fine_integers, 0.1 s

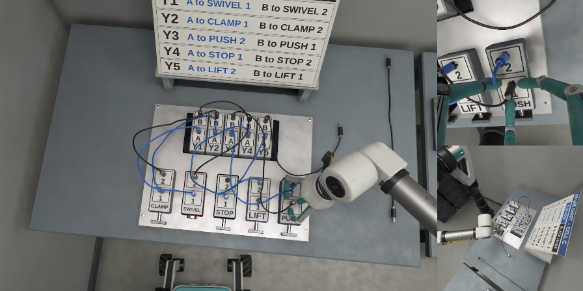R 415 -255 65, -7 19 -98, -72 -68 -8, 27, tips 0 -20 200, 17 10 200, -17 10 200. Base. Camera 310 -67 1083, 24 1 -97, 2 -100 -1
41499,-25499,6474,-27453,11703,2166,2670,0,-2030,19975,1683,989,19980,-1680,976,19987,0,0,0

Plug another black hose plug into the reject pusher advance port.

41518,-25509,6807,-27451,11708,2172,2644,0,-2180,19977,1682,961,19982,-1669,955,19993,-5,-3,0
